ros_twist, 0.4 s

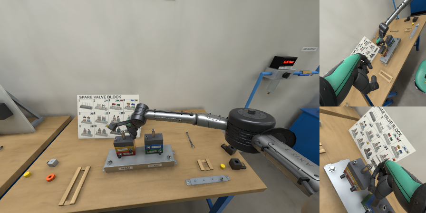R 547 81 161, -1 0 -100, 89 45 -1, 0, tips 18 38 105, 18 58 107, 6 43 71, -10 40 63, -21 40 56. L 271 328 446, 0 0 -100, -86 51 0, 12, tips 17 -28 106, 17 -67 108, 6 -44 74, -10 -40 66, -21 -39 59. Base. Camera 115 -11 599, 85 -10 -52, -11 -99 1

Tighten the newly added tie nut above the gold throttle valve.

right_twist: {linear: {x: -0.006, y: 0.000, z: 0.001}, angular: {x: -0.02, y: -0.02, z: -1.67}}
right_gripper: {position: 0.000}
right_thumb: {thumb_x: 0.000, thumb_y: -0.004, thumb_z: 0.003}
right_index: {index_x: 0.000, index_y: 0.000, index_z: 0.000}
right_middle: {middle_x: 0.000, middle_y: 0.000, middle_z: -0.009}
right_ring: {ring_x: 0.000, ring_y: 0.000, ring_z: -0.006}
right_little: {little_x: -0.001, little_y: -0.001, little_z: -0.007}
left_twist: {linear: {x: 0.000, y: 0.000, z: 0.000}, angular: {x: 0.00, y: 0.00, z: 0.00}}
left_gripper: {position: 0.012}
left_thumb: {thumb_x: 0.000, thumb_y: 0.000, thumb_z: 0.000}
left_index: {index_x: 0.000, index_y: 0.000, index_z: 0.000}
left_middle: {middle_x: 0.000, middle_y: 0.000, middle_z: 0.000}
left_ring: {ring_x: 0.000, ring_y: 0.000, ring_z: 0.000}
left_little: {little_x: 0.000, little_y: 0.000, little_z: 0.000}
cmd_vel: {linear: {x: 0.000, y: 0.000}, angular: {z: 0.000}}
